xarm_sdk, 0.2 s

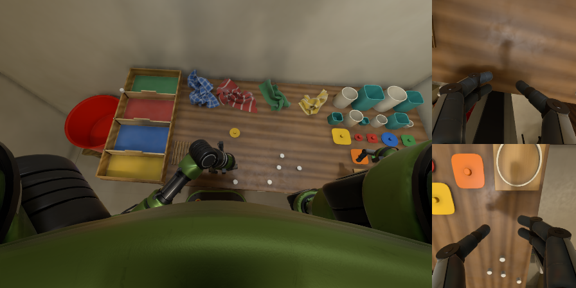R 259 -610 126, 0 0 -100, -100 -2 0, 45, tips 0 -32 146, 12 30 147, -12 30 147. L 261 -28 82, 1 1 -100, 2 -100 -1, 38, tips 0 28 146, 12 -27 147, -12 -27 147. Base. Head 0 69. Camera 87 -1 837, 36 0 -93, 0 -100 0
right.set_servo_cartesian([258.7, -610.3, 126.5, -179.9, 0.1, -89.0])
right.set_gripper_position(302)
right.move_thumb(0.0, -31.6, 145.6)
right.move_index(11.5, 30.2, 146.8)
right.move_middle(-11.5, 30.2, 146.8)
left.set_servo_cartesian([260.9, -28.2, 82.5, -179.4, -0.4, 1.2])
left.set_gripper_position(254)
left.move_thumb(0.0, 28.0, 145.6)
left.move_index(11.5, -26.7, 146.6)
left.move_middle(-11.5, -26.8, 147.0)
base.move(0.0, 0.0, 0.0)
head.move(0.0, 68.8)

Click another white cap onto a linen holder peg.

right.set_servo_cartesian([258.7, -610.3, 126.4, -179.9, 0.2, -89.0])
right.set_gripper_position(304)
right.move_thumb(0.0, -31.9, 145.6)
right.move_index(11.5, 30.0, 146.7)
right.move_middle(-11.5, 30.0, 146.7)
left.set_servo_cartesian([223.7, -78.1, 59.0, -179.8, -0.1, -3.3])
left.set_gripper_position(255)
left.move_index(11.5, -26.3, 146.6)
left.move_middle(-11.5, -26.9, 146.9)
head.move(0.0, 68.7)
